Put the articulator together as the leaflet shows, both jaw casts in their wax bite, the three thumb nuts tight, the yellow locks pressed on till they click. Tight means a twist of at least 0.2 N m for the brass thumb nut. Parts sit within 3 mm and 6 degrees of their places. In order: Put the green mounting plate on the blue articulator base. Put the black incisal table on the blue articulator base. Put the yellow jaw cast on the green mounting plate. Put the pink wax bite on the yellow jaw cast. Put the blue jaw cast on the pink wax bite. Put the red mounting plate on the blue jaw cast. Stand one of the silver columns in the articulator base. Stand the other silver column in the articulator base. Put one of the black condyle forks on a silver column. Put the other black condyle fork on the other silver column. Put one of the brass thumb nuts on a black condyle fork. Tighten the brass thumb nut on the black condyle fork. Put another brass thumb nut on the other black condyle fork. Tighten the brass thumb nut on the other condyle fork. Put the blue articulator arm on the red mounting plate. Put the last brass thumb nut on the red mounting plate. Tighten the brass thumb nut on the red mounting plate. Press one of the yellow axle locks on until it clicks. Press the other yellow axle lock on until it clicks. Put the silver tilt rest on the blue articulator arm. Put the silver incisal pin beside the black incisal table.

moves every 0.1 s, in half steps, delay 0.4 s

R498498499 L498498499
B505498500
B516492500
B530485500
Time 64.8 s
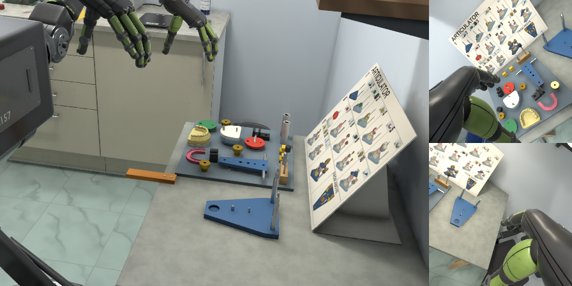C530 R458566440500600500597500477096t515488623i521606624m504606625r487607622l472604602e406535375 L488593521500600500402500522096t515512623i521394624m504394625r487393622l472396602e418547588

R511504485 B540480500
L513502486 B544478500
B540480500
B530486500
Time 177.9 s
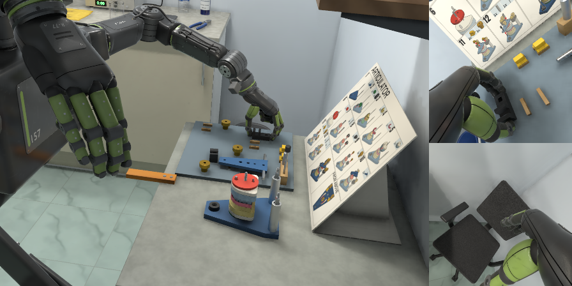C530 R466567363500600500573500431096t515488623i521606624m504606625r487607622l472604602e401555332 L542656538500600499401500514048t515484624i524421625m507421625r490459566l479461559e454591580

Lr500500497l500500498
hold
L498496499t501477495m500512497r500499497l500500498
L498492499
L498488499r500499498l500499498
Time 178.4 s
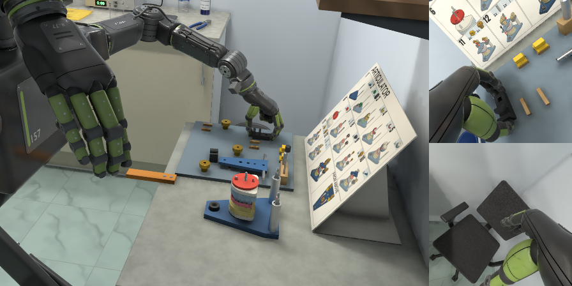C530 R466567363500600500573500431096t515488623i521606624m504606625r487607622l472604602e401555332 L542656538500600499401500514046t516483624i523422625m506422625r490460561l479461555e454591580

L498482499
L498478499
L498478499r500499499l500499499
L498484499
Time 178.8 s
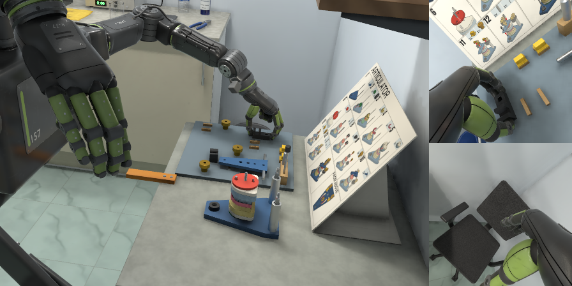C530 R466567363500600500573500431096t515488623i521606624m504606625r487607622l472604602e401555332 L542655538500600499401500514046t515483624i523422625m507422625r490459558l479461553e454591580

L498490499
Lr499499499l500499500
hold
hold
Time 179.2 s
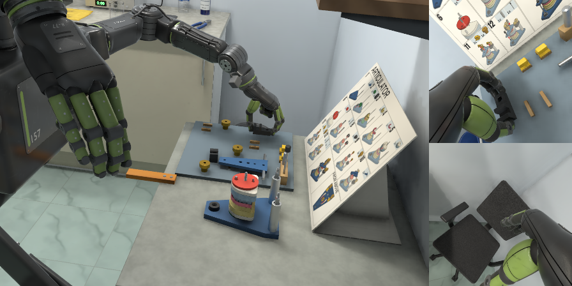C530 R466567363500600500573500431096t515488623i521606624m504606625r487607622l472604602e401555332 L542651538500600499401500514046t515483624i523422625m507422625r490458557l478459551e454591581

L498478495
L496456485
L495442460e513482491
L494442433
L494450415
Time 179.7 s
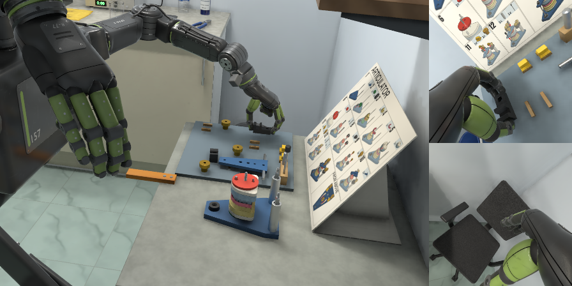C530 R466567363500600500573500431096t515488623i521606624m504606625r487607622l472604602e401555332 L542650538500600499401500514046t515483624i523422625m507422625r489457556l478458551e454591581

L492466405
L492474399
L492480399e556476456
L492482399e557472449
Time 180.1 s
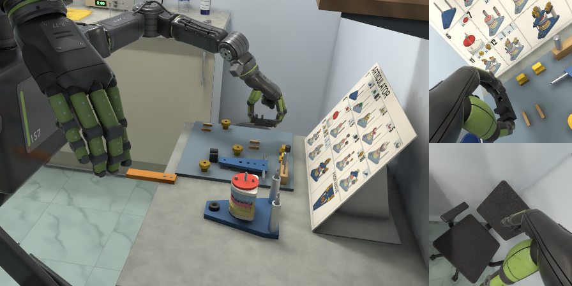C530 R466566363500600500573500431096t515488623i521606624m504606625r487607622l472604602e401555332 L542640530500600499401500514046t515483624i523422625m507422625r489457556l478458551e456587579

L492482399500498500500
L490484400
L490484400
L491482401e549474428
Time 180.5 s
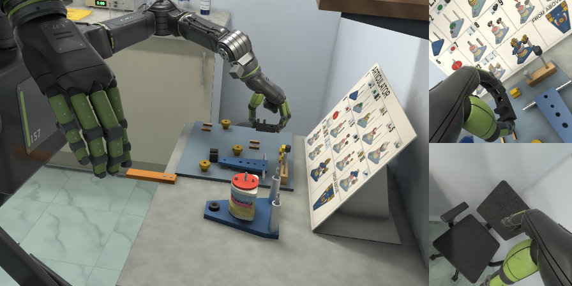C530 R466567363500600500573500431096t515488623i521606624m504606625r487607622l472604602e401555332 L540634508500600499401500514046t515483624i523422625m507422625r489457556l478458551e467583571

L491482401
L491482401501500498500
L491482401
L491482401
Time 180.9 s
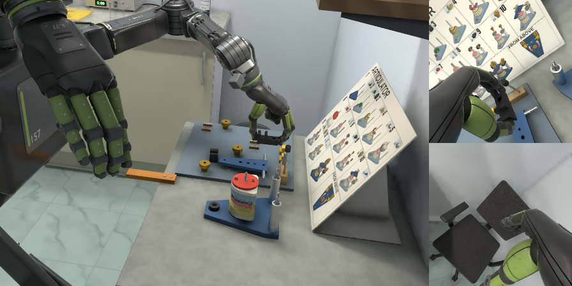C530 R466567363500600500573500431096t515488623i521606624m504606625r487607622l472604602e401555332 L539631486500600499401500513046t515483624i523422625m507422625r489457556l478458551e480579558

L491484401e528484407
L491490401e522486406
L492498408e516492410
L493514435e511506434
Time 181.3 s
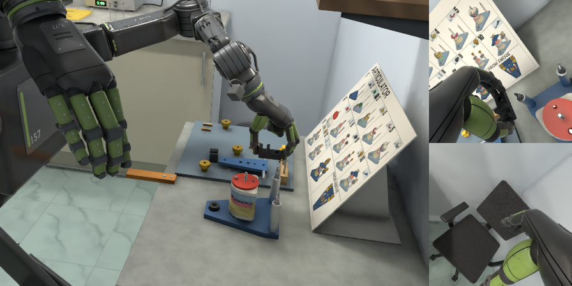C530 R466567363500600500573500431096t515488623i521606624m504606625r487607622l472604602e401555332 L538627463500600500401500513046t515483624i523422625m507422625r489457556l478458551e489574540

L496524467
L498516490
hold
hold
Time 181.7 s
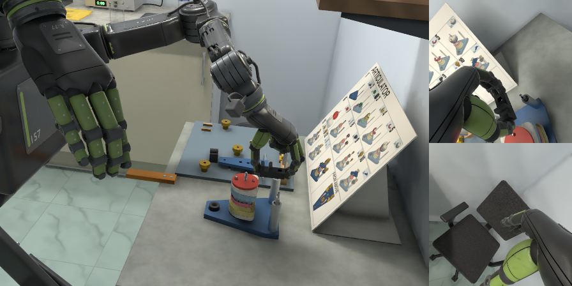C530 R466567363500600500573500431096t515488623i521606624m504606625r487607622l472604602e401555332 L536626441500600500401500513046t515483624i523422625m507422625r489457556l478458551e494571520

L497498501
hold
hold
L500498504500498500500
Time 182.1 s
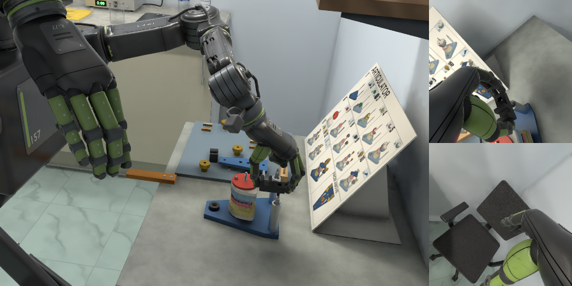C530 R466567363500600500573500431096t515488623i521606624m504606625r487607622l472604602e401555332 L536629437500600500401500513046t515483624i523422625m507422625r489457556l478458551e495573515

L499498506
hold
hold
hold
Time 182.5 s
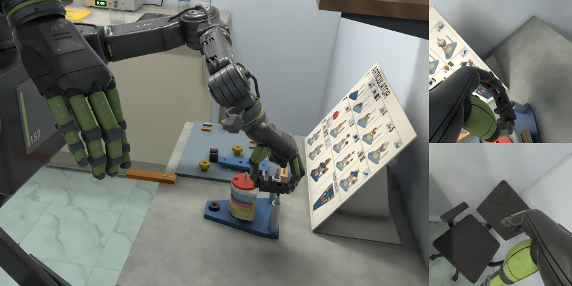C530 R466567363500600500573500431096t515488623i521606624m504606625r487607622l472604602e401555332 L536629436500600500401500513046t515483624i523422625m507422625r489457556l478458551e495573515

L498500504
L498502504502502501500
L496504503
L497504501
L499504502
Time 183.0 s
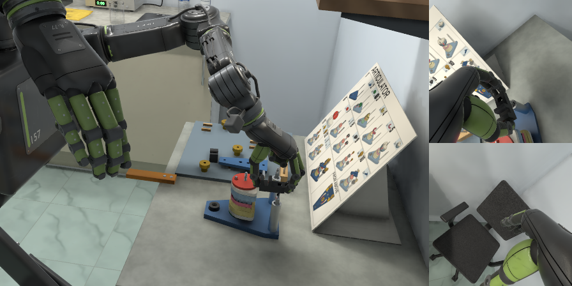C530 R466567363500600500573500431096t515488623i521606624m504606625r487607622l472604602e401555332 L536629437500600500401500512046t515483624i523422625m507422625r489457556l478458551e495573515

L499504502
L498506504
L498508504
L499508502
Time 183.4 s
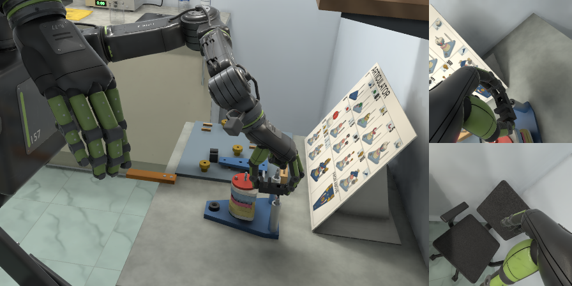C530 R466567363500600500573500431096t515488623i521606624m504606625r487607622l472604602e401555332 L536631437500600501401499513046t515483624i523422625m507422625r489457556l478458551e495574515

L499508502
L497508501
L496506503
L499506502
